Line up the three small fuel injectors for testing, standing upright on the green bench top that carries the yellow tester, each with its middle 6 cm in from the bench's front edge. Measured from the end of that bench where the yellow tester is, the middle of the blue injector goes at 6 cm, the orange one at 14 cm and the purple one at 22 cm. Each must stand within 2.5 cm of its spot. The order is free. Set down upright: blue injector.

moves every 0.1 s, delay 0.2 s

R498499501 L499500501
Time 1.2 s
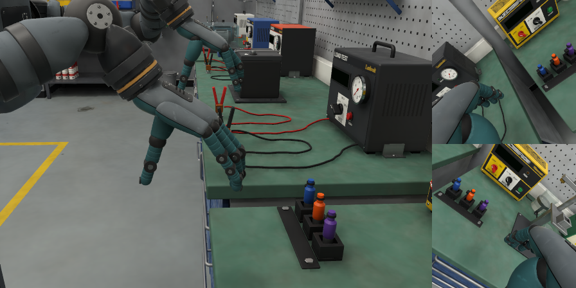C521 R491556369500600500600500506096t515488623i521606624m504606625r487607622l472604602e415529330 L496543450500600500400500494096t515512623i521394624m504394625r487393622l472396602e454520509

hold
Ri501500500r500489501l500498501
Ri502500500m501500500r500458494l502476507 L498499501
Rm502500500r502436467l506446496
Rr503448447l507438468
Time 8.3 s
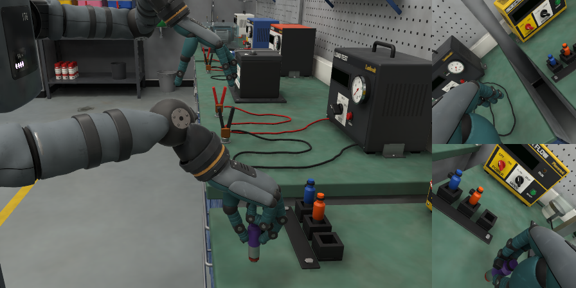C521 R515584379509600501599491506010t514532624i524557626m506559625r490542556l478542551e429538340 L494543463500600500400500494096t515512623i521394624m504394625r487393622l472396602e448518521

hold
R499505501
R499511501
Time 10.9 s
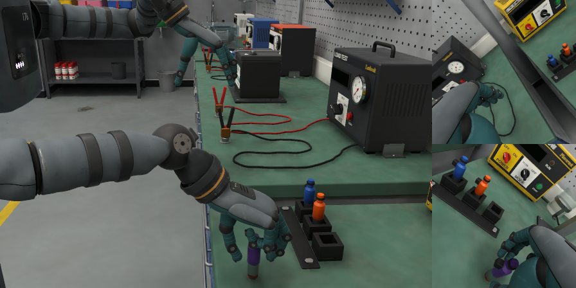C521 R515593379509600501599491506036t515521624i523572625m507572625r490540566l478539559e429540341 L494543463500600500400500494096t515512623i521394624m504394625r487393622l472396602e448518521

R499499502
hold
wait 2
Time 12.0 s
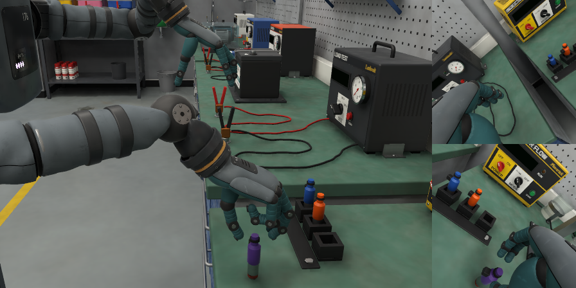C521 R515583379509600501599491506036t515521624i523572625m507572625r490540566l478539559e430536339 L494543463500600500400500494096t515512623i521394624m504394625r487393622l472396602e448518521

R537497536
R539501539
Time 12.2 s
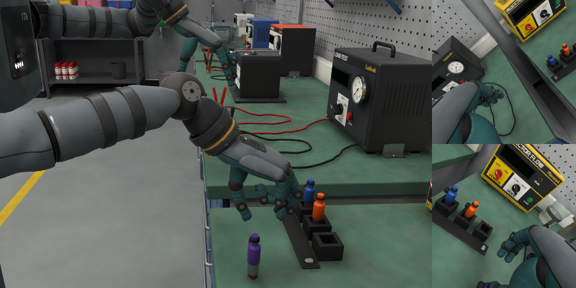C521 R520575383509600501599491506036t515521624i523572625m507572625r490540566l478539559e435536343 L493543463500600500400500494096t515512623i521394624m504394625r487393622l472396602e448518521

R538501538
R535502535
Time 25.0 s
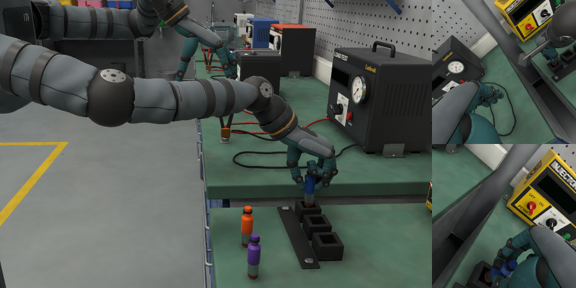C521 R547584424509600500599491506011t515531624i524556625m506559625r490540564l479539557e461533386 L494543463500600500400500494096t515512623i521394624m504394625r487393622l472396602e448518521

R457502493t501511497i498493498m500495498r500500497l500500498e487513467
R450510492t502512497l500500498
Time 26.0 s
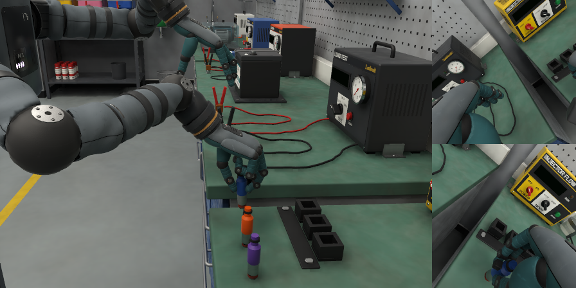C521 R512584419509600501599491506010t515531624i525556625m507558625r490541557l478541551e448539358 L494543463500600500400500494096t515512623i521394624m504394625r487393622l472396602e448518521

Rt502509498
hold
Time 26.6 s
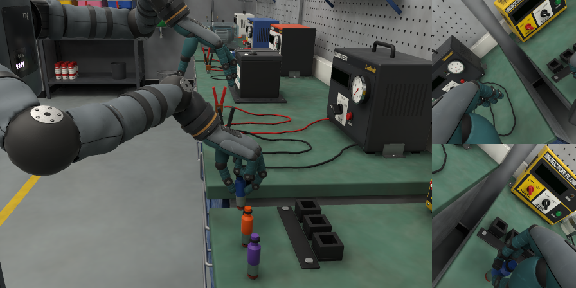C521 R512585419509600501599491506011t515531624i524556625m506558624r490543556l478542551e448539358 L494543463500600500400500494096t515512623i521394624m504394625r487393622l472396602e448518521

hold
R499505500501500501500
R500511500502500503500
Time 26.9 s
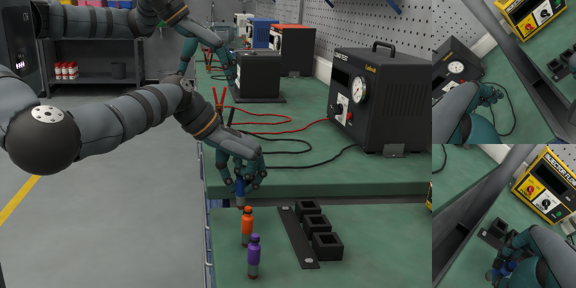C521 R512585419509600501599491506011t515531624i524556625m506558624r490543556l478542551e448539358 L494543463500600500400500494096t515512623i521394624m504394625r487393622l472396602e448518521

R500515500503500504500
R499516500503500503500
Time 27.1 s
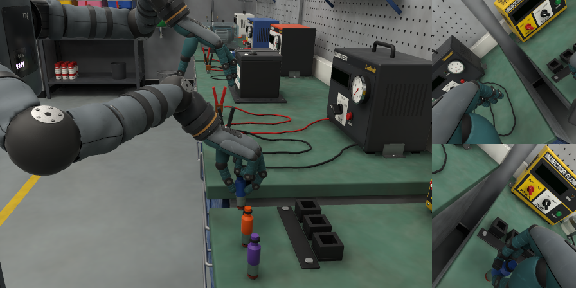C521 R512586419508600501599492506011t515531624i524556625m506558624r490543556l478542551e448539358 L494543463500600500400500494096t515512623i521394624m504394625r487393622l472396602e448518521

R499512499502500502500
R499508500t501507498i499496499m500498500
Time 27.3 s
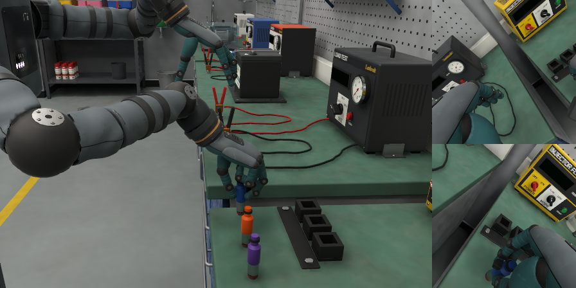C521 R513588419506600503600494506011t515531624i524556625m506558624r490543556l478542551e448540359 L494543463500600500400500494096t515512623i521394624m504394625r487393622l472396602e448518521

Rt500502500i500499500m500499500
R498501500t500499500i500501500m500501500
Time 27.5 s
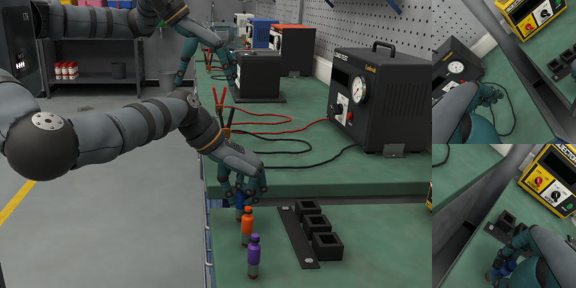C521 R513592419503600505600497506011t515531624i524556625m506558624r490543556l478542551e447541359 L494543463500600500400500494096t515512623i521394624m504394625r487393622l472396602e448518521

Rt500498500
Rt500498500i500502500m500502500
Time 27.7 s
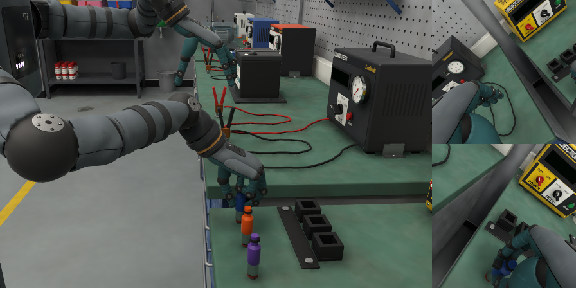C521 R513593419503600505600497506012t515531624i524557626m506559625r490543556l478542551e447542359 L494543463500600500400500494096t515512623i521394624m504394625r487393622l472396602e448518521

Rt500498500i500502500m500503500
Rt500495500i500508500m500506500r500499501l500499501
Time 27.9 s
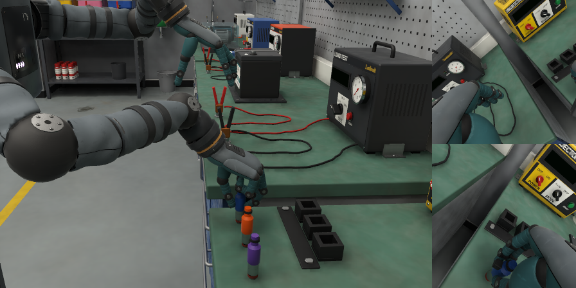C521 R512593419503600505600497506014t515530624i524558626m506559625r490543556l478542551e447542359 L494543463500600500400500494096t515512623i521394624m504394625r487393622l472396602e448518521

Rt500491500i500513499m500510500r500499502
Rt500494500i500512500m500509501r500498506l501498505
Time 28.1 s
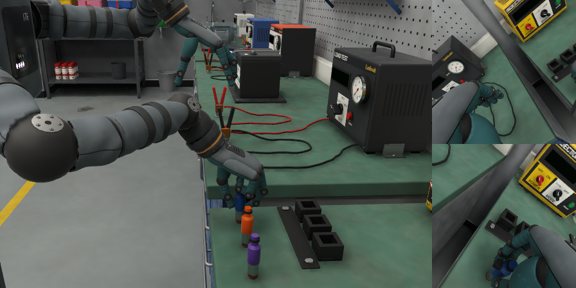C521 R512593419503600505600497506016t515529624i524559626m506561625r490543556l478542551e447542359 L494543463500600500400500494096t515512623i521394624m504394625r487393622l472396602e448518521

Rr500499504l501499503
Rr501497504l501499506
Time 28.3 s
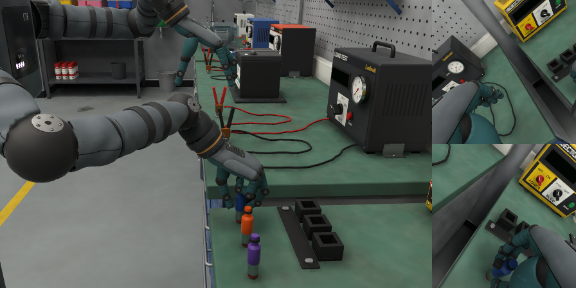C521 R512593419503600505600497506025t515525624i524565626m506566625r490542557l478541551e447542359 L494543463500600500400500494096t515512623i521394624m504394625r487393622l472396602e448518521

Rr500499505
Rl501499504
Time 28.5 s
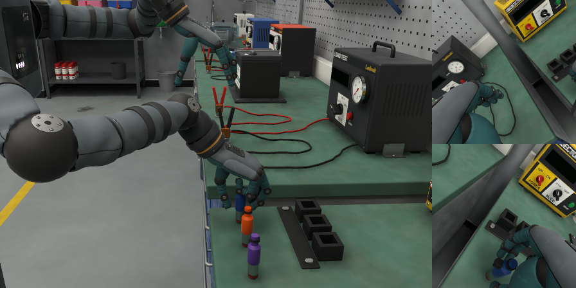C521 R512593419503600505600497506035t515522624i524572626m506571625r490541560l478540554e447542359 L494543463500600500400500494096t515512623i521394624m504394625r487393622l472396602e448518521

Rl500500502
Rl500500501
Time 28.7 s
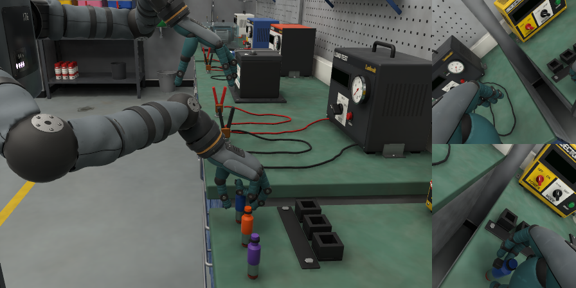C521 R512593419503600505600497506035t515521624i524572626m506571626r490539563l479540557e447542359 L494543463500600500400500494096t515512623i521394624m504394625r487393622l472396602e448518521

Rr500500501
hold
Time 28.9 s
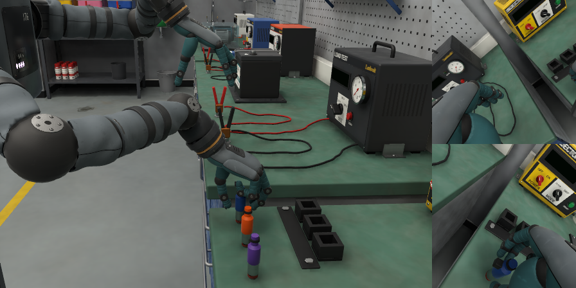C521 R512593419503600505600497506035t515521624i524572626m506571626r490540565l478539559e447542359 L494543463500600500400500494096t515512623i521394624m504394625r487393622l472396602e448518521

hold
R499492500
R499483500
R499473500
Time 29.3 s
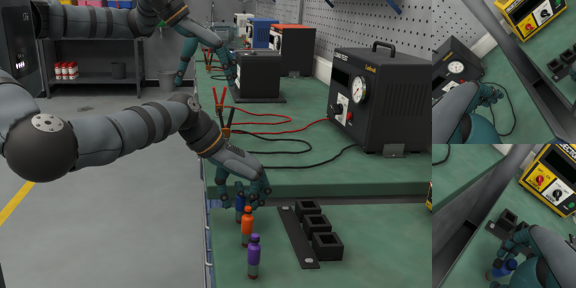C521 R512593419503600505600497506035t515521624i524572626m506571626r490540566l478539559e447542359 L494543463500600500400500494096t515512623i521394624m504394625r487393622l472396602e448518521

R498466501
R493462500
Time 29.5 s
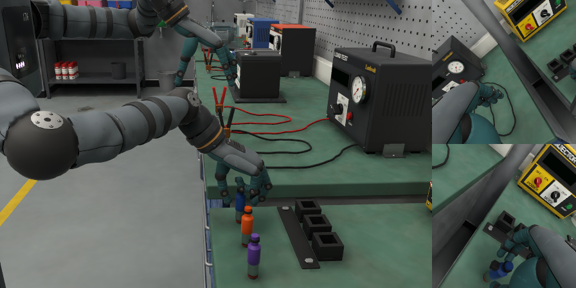C521 R513591419503600505600497506035t515521624i524572626m506571626r490540566l478539559e447540358 L494543463500600500400500494096t515512623i521394624m504394625r487393622l472396602e448518521

R487463499
R478470498
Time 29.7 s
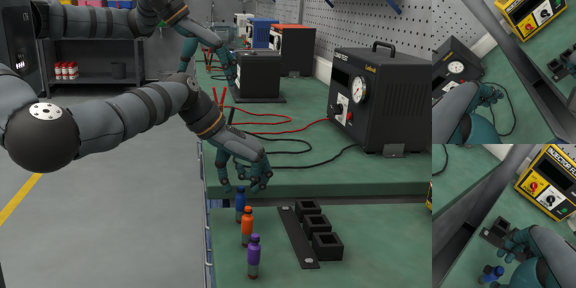C521 R512582419503600505600497506035t515521624i524572626m506571626r490540566l478539559e448537358 L494543463500600500400500494096t515512623i521394624m504394625r487393622l472396602e448518521

R472478498
R476486499
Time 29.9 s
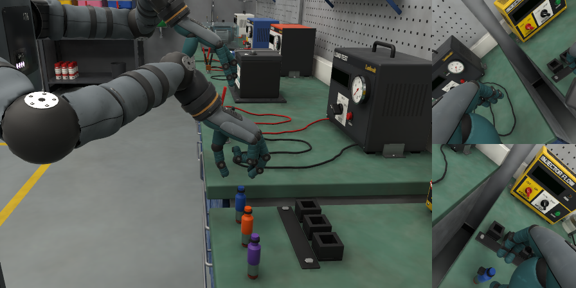C521 R511576419503600505600496506035t515521624i524572626m506571626r490540566l478539559e449534356 L494543463500600500400500494096t515512623i521394624m504394625r487393622l472396602e448518521

R484491499
R492496500
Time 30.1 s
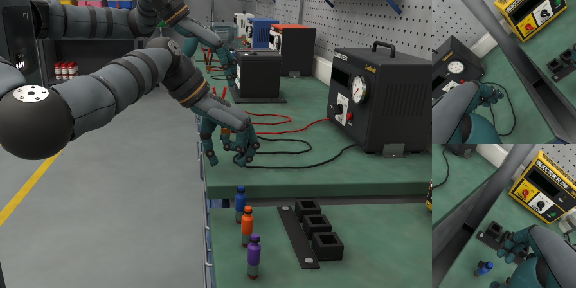C521 R504569418503600505600496506035t515521624i524572626m506571626r490540566l478539559e448532353 L494543463500600500400500494096t515512623i521394624m504394625r487393622l472396602e448518521

hold
hold
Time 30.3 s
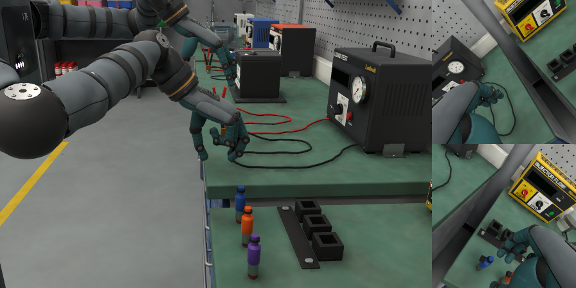C521 R500567418503600505600496506035t515521624i524572626m506571626r490540566l478539559e447531352 L493543463500600500400500494096t515512623i521394624m504394625r487393622l472396602e448518521

hold
hold
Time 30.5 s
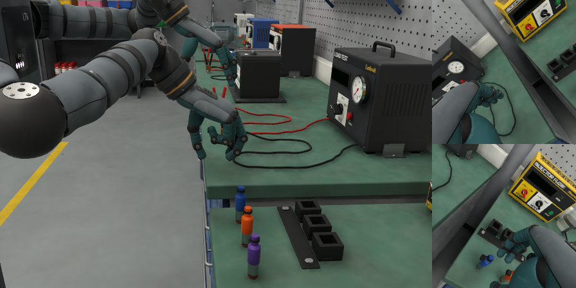C521 R500567418503600505600497506035t515521624i524572626m506571626r490540566l478539559e447531352 L494543463500600500400500494096t515512623i521394624m504394625r487393622l472396602e448518521

hold
hold
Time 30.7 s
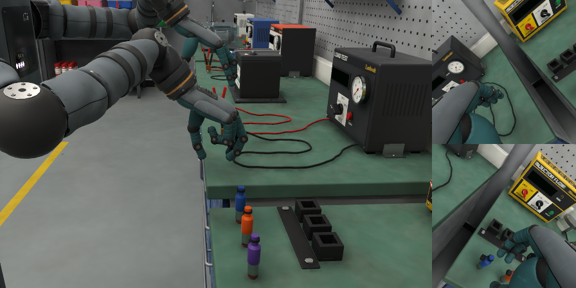C521 R500567418503600505600497506035t515521624i524572626m506571626r490540566l478539559e447531352 L494543463500600500400500494096t515512623i521394624m504394625r487393622l472396602e448518521

hold
hold
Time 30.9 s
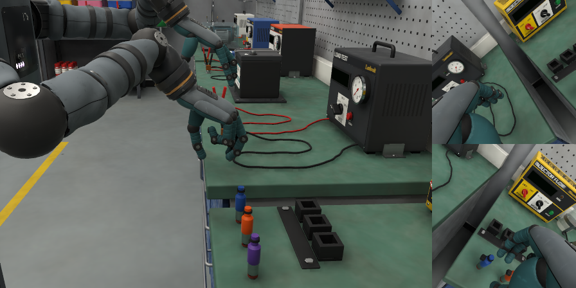C521 R500567418503600505600497506035t515521624i524572626m506571626r490540566l478539559e447531352 L494543463500600500400500494096t515512623i521394624m504394625r487393622l472396602e448518521

hold
hold
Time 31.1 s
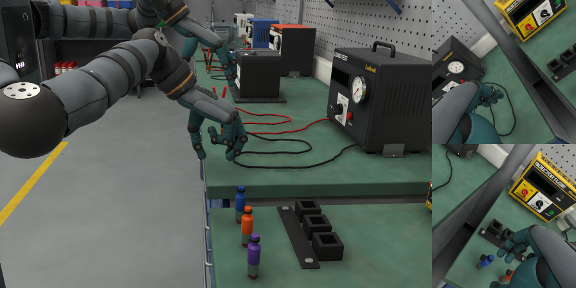C521 R500567418503600505600497506035t515521624i524572626m506571626r490540566l478539559e447531352 L494543463500600500400500494096t515512623i521394624m504394625r487393622l472396602e448518521

hold
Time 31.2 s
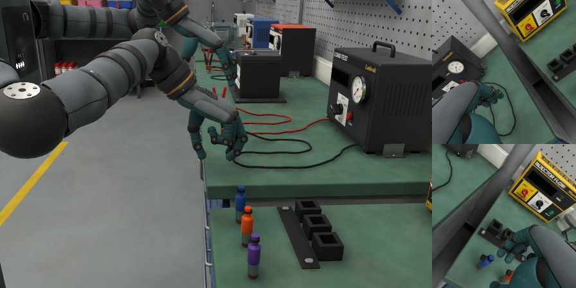C521 R500567418503600505600497506035t515521624i524572626m506571626r490540566l478539559e447531352 L494543463500600500400500494096t515512623i521394624m504394625r487393622l472396602e448518521

hold
hold
hold
hold
hold
hold
hold
R499499500
done
